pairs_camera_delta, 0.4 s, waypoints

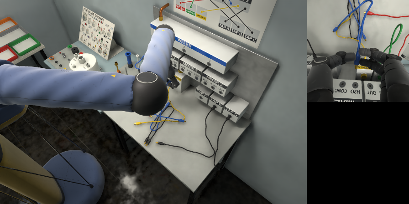R 80 -100 1244, 14 52 84, -75 -50 43, 7, tips 0 -16 158, 15 11 160, -15 15 160. Base. Camera 1961, -6 -60 -80

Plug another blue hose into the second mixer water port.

position x=+16 y=-14 z=+12 grip=-7 thumb thumb_x=+0 thumb_y=+7 thumb_z=-3 index index_x=+0 index_y=-7 index_z=-3 middle middle_x=+0 middle_y=-7 middle_z=-2 | base forward=+0 left=+0 turn_left=+0.0
